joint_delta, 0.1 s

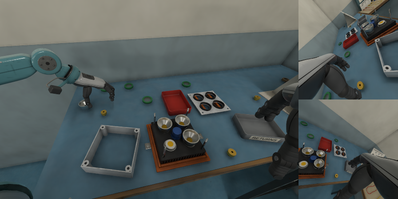R joints 119 28 -62 133 86 -115 99, 399 -93 250, 0 0 -100, 100 0 0, 96, tips 15 -12 123, 21 106 124, 4 106 125. L joints 80 98 -66 119 101 -52 -13, 448 396 91, 0 -1 -100, -85 53 0, 74, tips 15 -2 124, 22 -91 125, 4 -91 125. Torso joints 179. Base. Camera 200 39 439, 67 35 -66, 46 -89 0

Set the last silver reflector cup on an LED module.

R501499500500501499500500 L540511440383628459261501t500499499i500500500m500500500 B500500500
